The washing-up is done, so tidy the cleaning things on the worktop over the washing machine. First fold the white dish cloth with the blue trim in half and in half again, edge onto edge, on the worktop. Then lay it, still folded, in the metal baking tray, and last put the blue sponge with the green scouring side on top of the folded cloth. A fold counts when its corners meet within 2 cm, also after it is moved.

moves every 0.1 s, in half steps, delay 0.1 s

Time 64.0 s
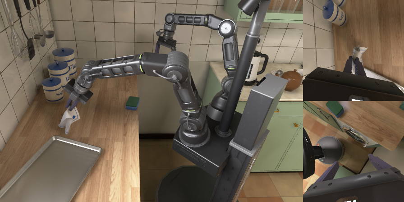C536 R527668594488599488426500567110e608597559 L411672464450584520581554476011e528598438

L470512388501506510500
L468512390500506508500
L468516390500504508500
L469518392500504508500
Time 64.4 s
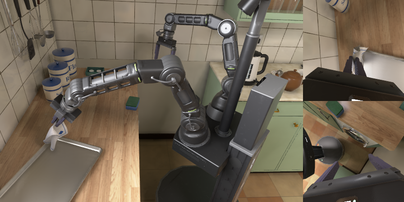C536 R527668594488599488426500567110e608598559 L403675438446581523576559473011e522601436

L471520396500504508500
L474522399500506508500
L491530418500504508500
L512542443
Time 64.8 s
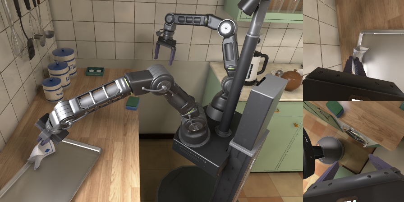C536 R527668594488599488426500567110e608598559 L396680415442578525572563470011e511610431

L530548465
L540552479
L541548483
L541542483e517498477
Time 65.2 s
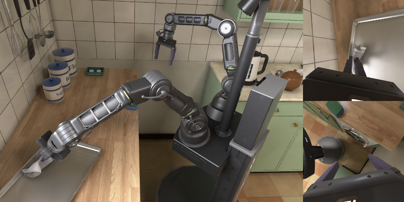C536 R527668594488599488426500567110e608598559 L401691406441576525570565470011e511611428

L542536485e529500460
L545530482e538500453
L545522482500502500512e540500455
L540516486e536500462
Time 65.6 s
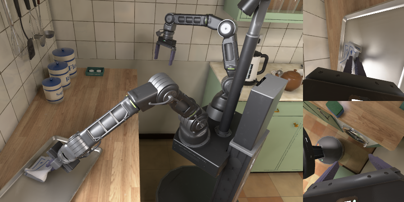C536 R527668594488599488426500567110e608598559 L411700401441577525570564470011e520611418

L531512490e528502472
L517504496e514502484
hold
hold
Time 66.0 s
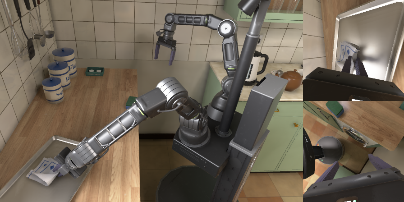C536 R527668594488599488426500567110e608597559 L416703399441577526570564469023e523611414

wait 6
R502498501
hold
hold
R504500501 L515488494500500500507
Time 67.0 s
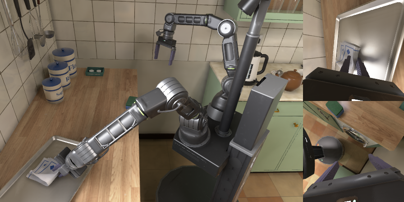C536 R527668594488599488426500567110e608597559 L415703399441577526570564469023e523611414

L527476491498500499527e522486505
L529462491492498492500
L522454490483496482540
L501452498470496471540
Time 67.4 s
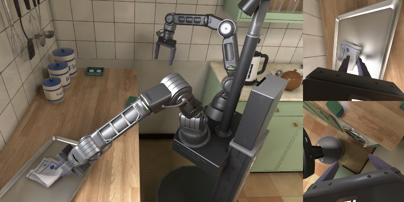C536 R527668594488599488426500567110e608598559 L420696397446582520575557466038e527606419

L483452496462494462540
L459462494457490459533
L442476492454490458500
L440484492458490463500
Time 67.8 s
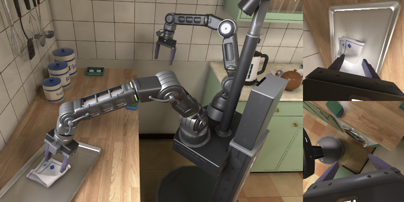C536 R527668594488599488426500567110e608598559 L412688396473596490588521458074e513613422

L451488496465492470500
L473490501477494481500
R504498501
hold
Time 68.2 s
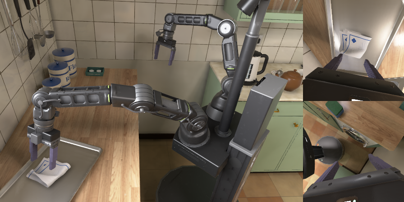C536 R527668594488599488426500567110e608598559 L405687396488595473592501460080e498626427

hold
L500500502
hold
L501502504500500500505
